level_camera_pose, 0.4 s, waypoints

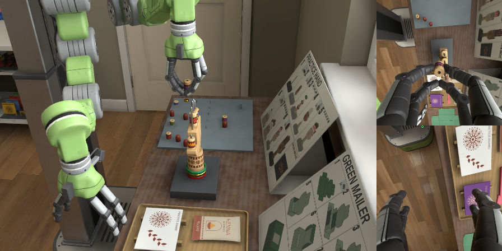R -250 636 638, 0 100 1, 94 1 -33, 126, tips 18 -74 147, 18 74 147, -18 74 147, -18 -74 147. L -27 461 918, -1 100 2, 97 1 -23, 13, tips 18 14 146, 18 -15 145, -18 -6 146, -18 5 146. Base. Camera 771, -2 53 85, 100 5 0
R437659410500600501594501467126t500500500i500500500m500500500r500500500 L493615480499600502597501477013t500500500i500500500m500500500r500500500 B500500500

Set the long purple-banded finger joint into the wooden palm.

L496617466500600500599500486000t500493497i500511496m500513494r500487493
